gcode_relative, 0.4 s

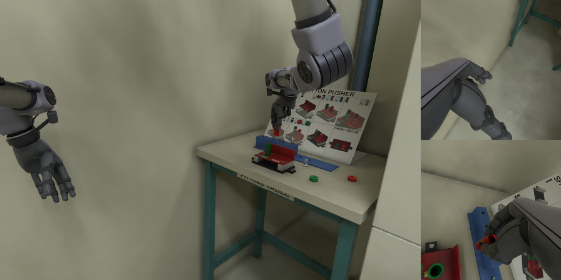R 469 -463 994, 0 -1 -100, 99 -12 0, 13, tips 15 33 123, 22 60 124, 5 61 125, -12 43 56, -28 40 51. L 129 230 934, -52 -32 -79, -84 1 54, 96, tips 15 12 123, 26 -105 124, 5 -106 125, -16 -106 122, -40 -102 103. Base. Camera -488 -38 1253, 94 -15 -30, -16 -99 1

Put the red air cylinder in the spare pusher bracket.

T1 G91 G1 X-78.3 Y21.1 Z-17.4 A0.2 B-0.1 C0.2 S0.0
T1 M100 (middle) 0.0 -0.9 -0.5
